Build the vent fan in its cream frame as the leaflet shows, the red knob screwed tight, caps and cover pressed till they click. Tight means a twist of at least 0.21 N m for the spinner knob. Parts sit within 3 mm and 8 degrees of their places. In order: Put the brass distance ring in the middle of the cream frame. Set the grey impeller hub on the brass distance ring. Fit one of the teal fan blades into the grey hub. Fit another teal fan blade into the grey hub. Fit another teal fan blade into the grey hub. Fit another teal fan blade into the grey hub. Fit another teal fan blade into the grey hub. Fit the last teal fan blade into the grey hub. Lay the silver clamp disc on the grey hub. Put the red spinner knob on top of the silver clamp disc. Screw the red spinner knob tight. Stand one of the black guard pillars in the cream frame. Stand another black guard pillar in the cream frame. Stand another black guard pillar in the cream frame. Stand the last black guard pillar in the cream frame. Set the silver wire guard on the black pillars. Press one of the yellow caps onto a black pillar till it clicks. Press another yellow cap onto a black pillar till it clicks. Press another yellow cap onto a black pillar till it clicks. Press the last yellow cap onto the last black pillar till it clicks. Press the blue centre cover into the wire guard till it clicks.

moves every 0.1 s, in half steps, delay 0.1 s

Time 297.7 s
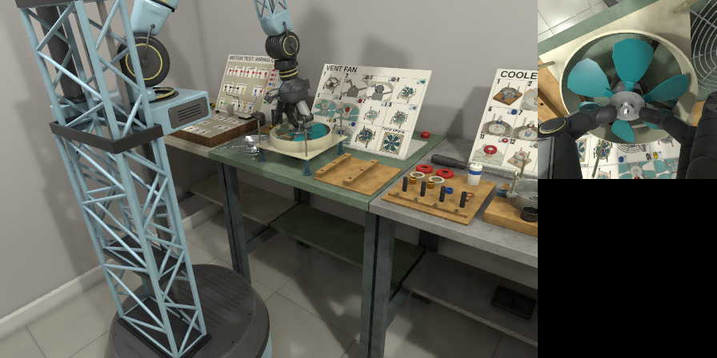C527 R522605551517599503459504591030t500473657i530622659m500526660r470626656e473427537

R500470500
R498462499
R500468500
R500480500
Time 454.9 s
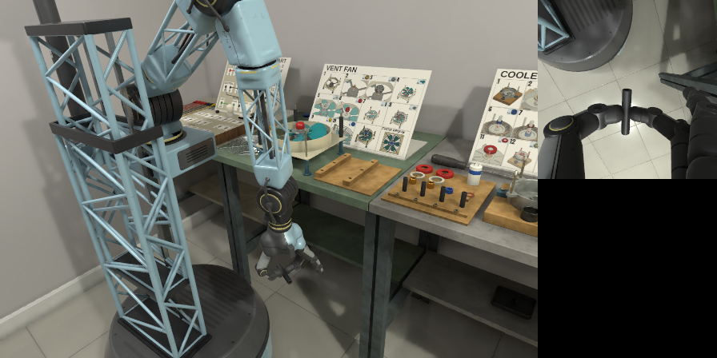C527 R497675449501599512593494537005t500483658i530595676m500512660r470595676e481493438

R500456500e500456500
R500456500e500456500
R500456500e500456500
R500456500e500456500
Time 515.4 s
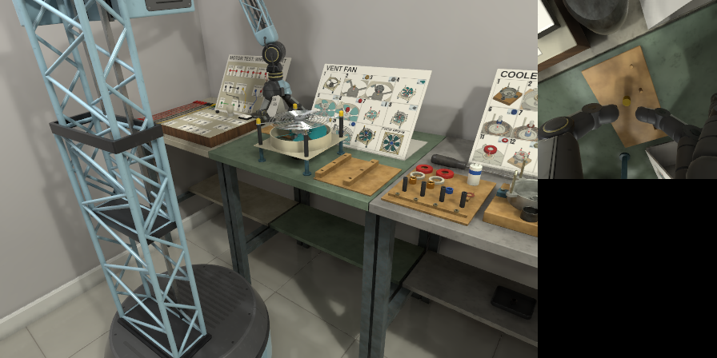C527 R505621626500600500593500537023t500476658i530625657m500522660r470625657e460445627

hold
R498514499
R498528499
R499534497
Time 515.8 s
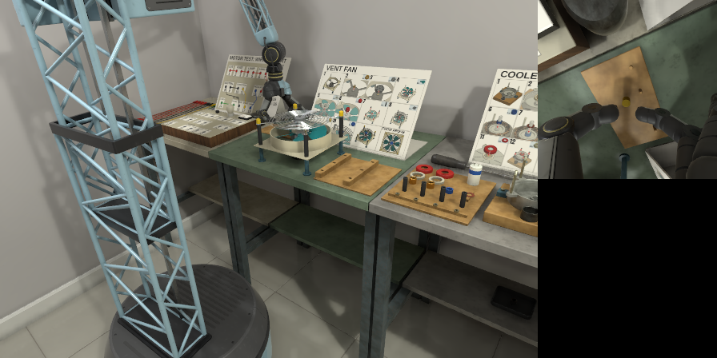C527 R504622626500600500593500537023t500476658i530625657m500522660r470625657e460445627

R502524501
R501512498
hold
R500500500
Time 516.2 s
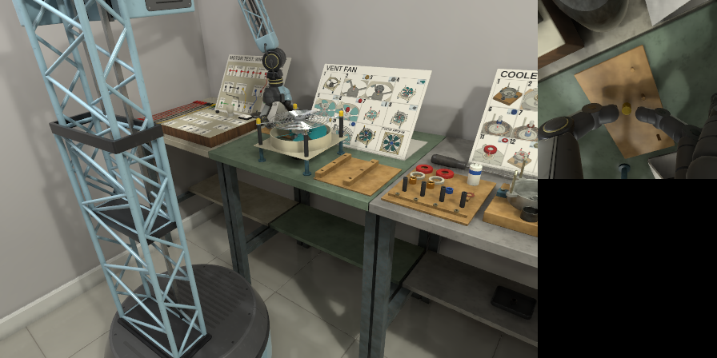C527 R504627625500600500593500537023t500476658i530625657m500522660r470625657e462450627

hold
Rt500502500m500499500
Rt500505500m500495500
hold
Rt500504500m500495500
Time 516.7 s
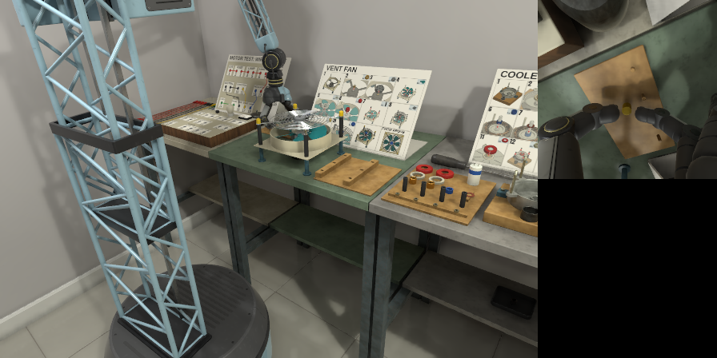C527 R504627625500600500593500537019t500477658i530625657m500520660r470625657e462450627

Rt500503500m500495500
Rt500503500m500495500
Rt500504500m500495500
Rt500504500m500495500
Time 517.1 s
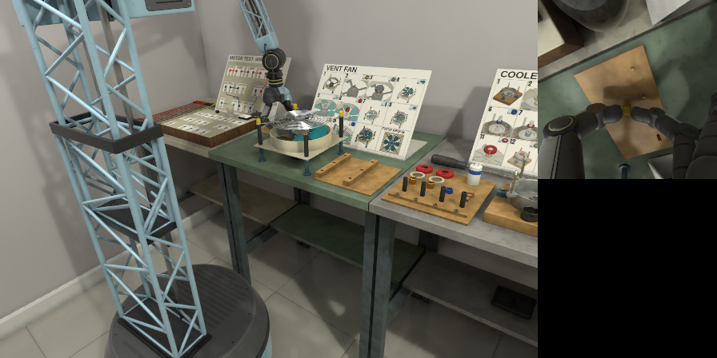C527 R504627625500600500593500537009t500482658i530625657m500514660r470625657e462450627

Rt500500499m500498499r500499501
Rt500501498i500495504m500495497r500496504
Ri500493506r500493506
Rt500504498i500492506m500494497r500492506
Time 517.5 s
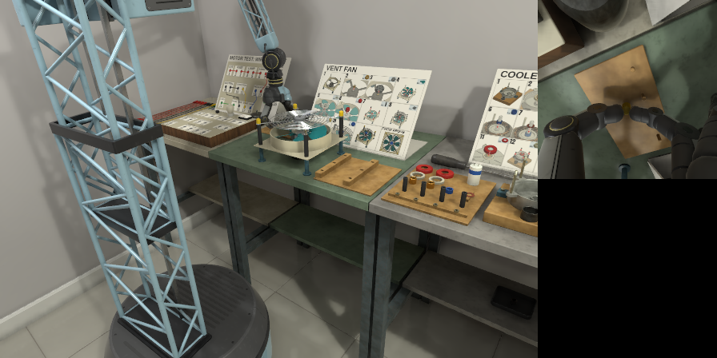C527 R504627625500600500593500537007t500482658i530623658m500513660r470624658e462450627

Rt500505498i500492506m500493497r500492506
Ri500492506r500495504
Ri500492505m500493496r500498502
R500498500i500492505r500499500
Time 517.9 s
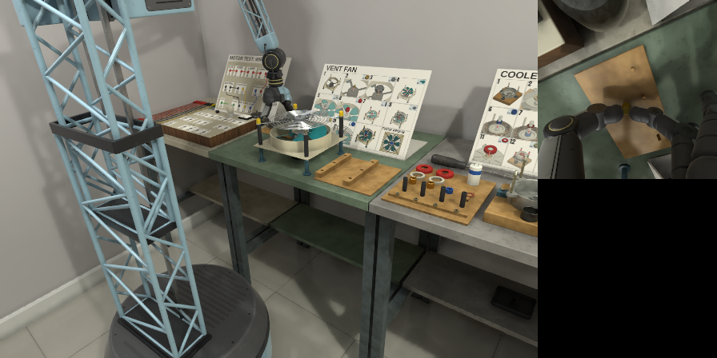C527 R504627625500600500593500537007t500482658i530613666m500513660r470610669e462450627

R501482498i500492505r500499501e489486503
R502462492i500492505r500497502
R503442470i500492505r500495503
R505428446500502500500i500493504r500497502
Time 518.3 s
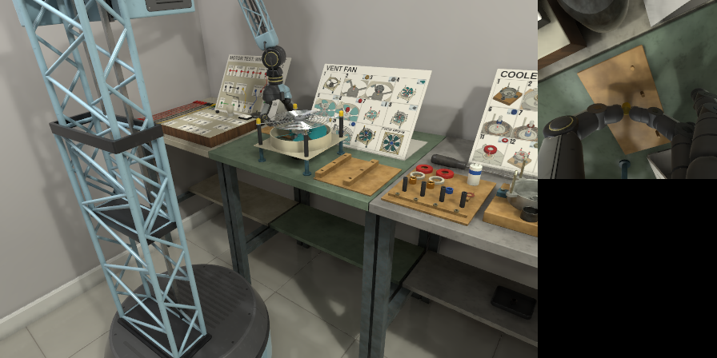C527 R504624625500600500593500537007t500482658i530603672m500513660r470608670e461447627

R510420421e535414467
R510418409499504502500r500498501e532414463
R509418406r500499500
R512418406
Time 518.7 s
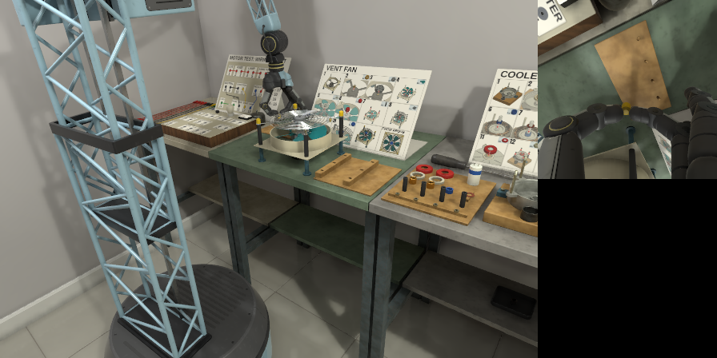C527 R506608611501600501594499535007t500482658i530597676m500513660r470605672e468430620

R515420403499504502500i500499500r500498501
R516428399r500496502e524436456
R518444391499506502500e529456461
R519462384499506502500i500499500m500492496r500497501
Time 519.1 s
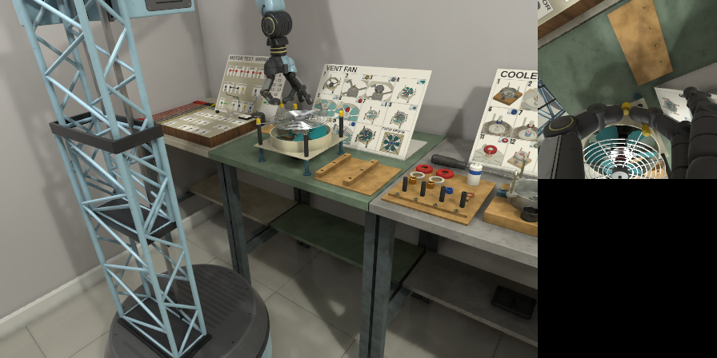C527 R509592591500600501594499533007t500482658i530596676m500513660r470602673e474413610

R522478379497508501500r500497501
R524490376497510501500r500497501
R524494376500510500500r500496502
R524498376500508500500
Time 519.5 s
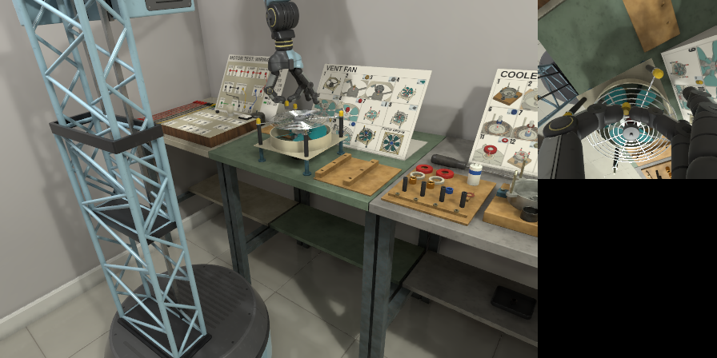C527 R513586567500600500596500528007t500482658i530595676m500513660r470598675e483411602

R525496378500508500500
R525496378497510501500
R525494377497510501500
R524494380500508500500
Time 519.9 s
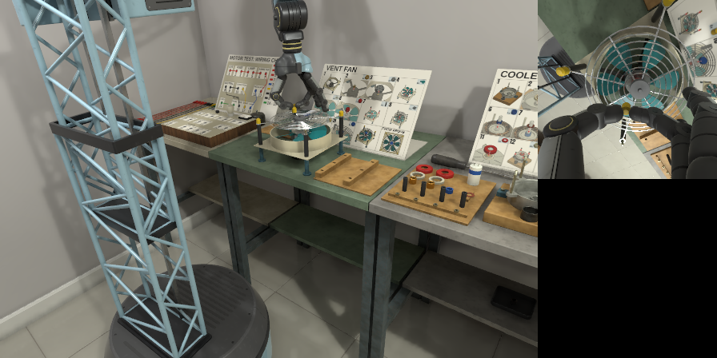C527 R518585541500600500598500522007t500482658i530595676m500512660r470595676e495415593

R522498391500508500500
R520506408
R512520442498504499500
R507526472
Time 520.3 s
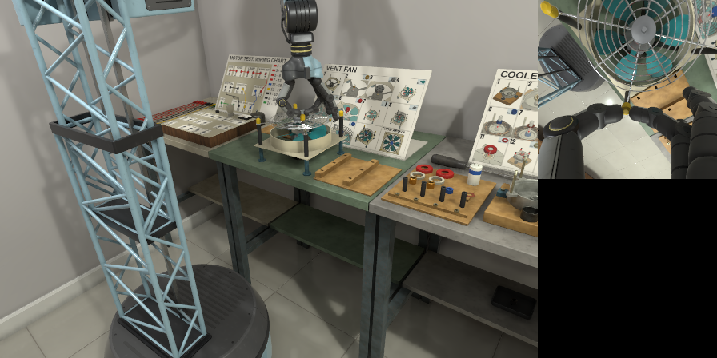C527 R522585519500600500599500517007t500482658i530595676m500512660r470595677e508419581

R499520493
hold
hold
R500500500
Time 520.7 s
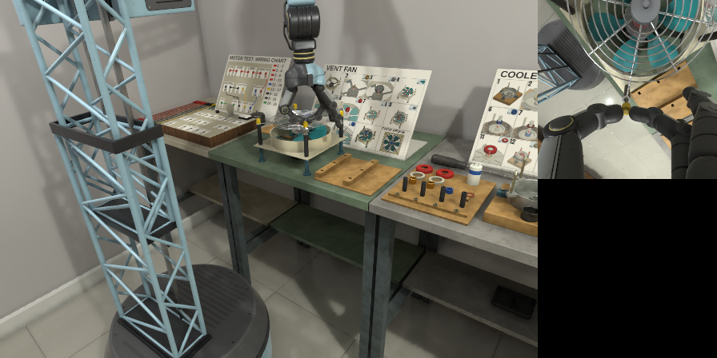C527 R523589515500600500599500516007t500482658i530595676m500512660r470595677e510424580

Rt500506497m500491495
R502506501t500507496i500501500m500488493r500501499
R501510503t500508496
R499510502i500499500r500500499
R500508500i500499500r500499500
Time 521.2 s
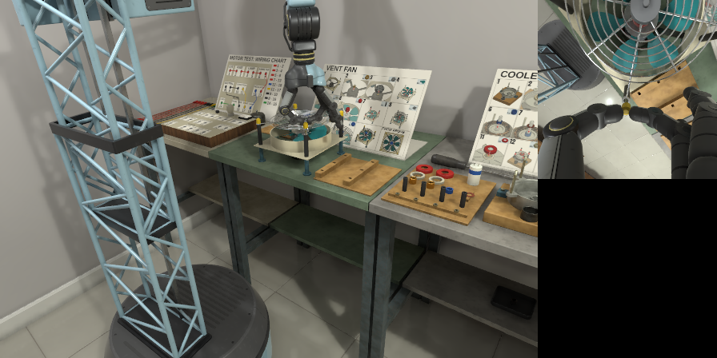C527 R523589515500600499599500516007t500482658i530596676m500512660r470595676e511425580

R500510500
R500512500
R500512500
R500510500
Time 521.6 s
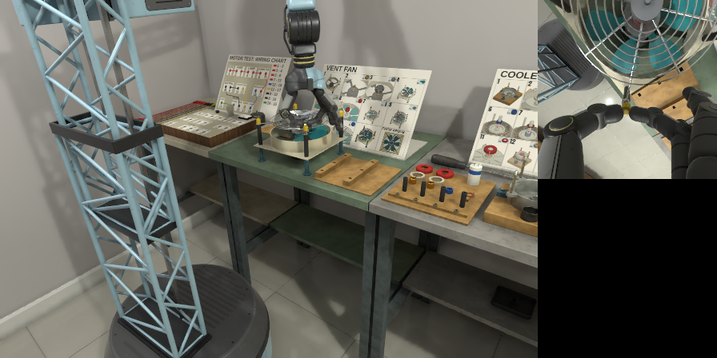C527 R523592515500600499599500516007t500482658i530595676m500513660r470594676e511427580

R500510500
R500512500
R500512500502500501500
R500512500
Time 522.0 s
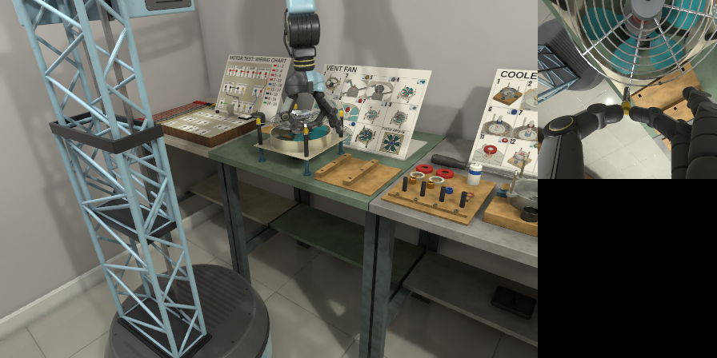C527 R523594515500600499599500516007t500482658i530595676m500513660r470594676e512429580

R502512501
hold
hold
R502504501t500504499m500493497
R502500501t500500501m500499500
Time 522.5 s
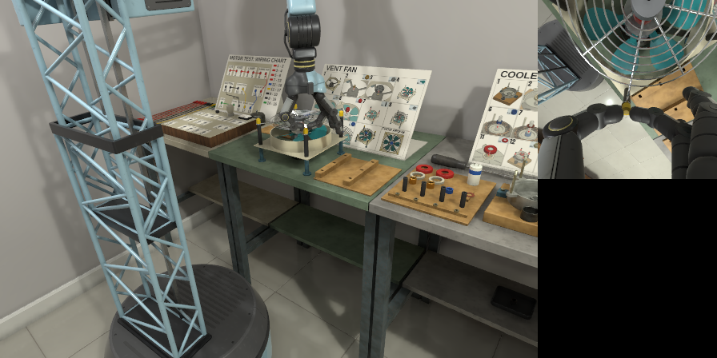C527 R523594515500600500599500516007t500482657i530595676m500513660r470594676e512430580

R500498500t500499500m500501500
hold
Rt500498500m500502500
Rt500496500i500512494m500506500r500512494
Rt500493500i500517491m500509500r500520489
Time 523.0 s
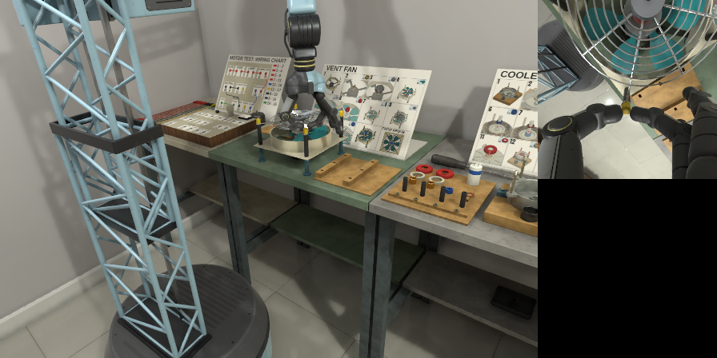C527 R523594515500600500599500516010t500481658i530595676m500514660r470595676e512429579

R499498502t500490500i500517490m500511500
R500484504t500489500i500516489m500511500r500514491
R500470509500496500500t500488500i500513490m500511500r500511492
R498468536500486500500t500492500i500510492m500508500r500509493
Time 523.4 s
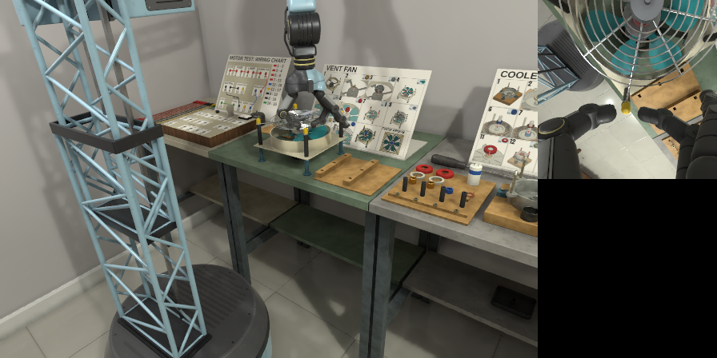C527 R523592516500600500599500516033t500470658i530617663m500527660r470617664e512428580

R497478567500474500500r500506495
R497488599498462499500
R498494618498454499500
R496498626499448497500r500501499
